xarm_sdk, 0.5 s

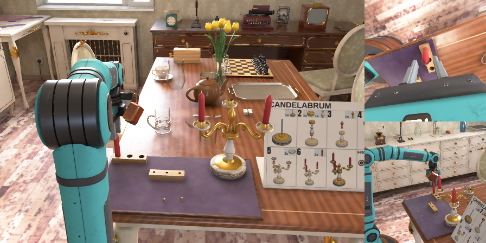R 638 -152 133, 0 0 -100, 87 -50 0, 38. Camera -440 -2 730, 83 -31 -46, -35 -94 0
arm.set_servo_cartesian([638.3, -151.6, 132.7, 179.9, 0.1, 60.1])
arm.set_gripper_position(295)

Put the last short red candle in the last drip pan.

arm.set_servo_cartesian([637.8, -152.0, 107.9, 179.8, 0.0, 60.1])
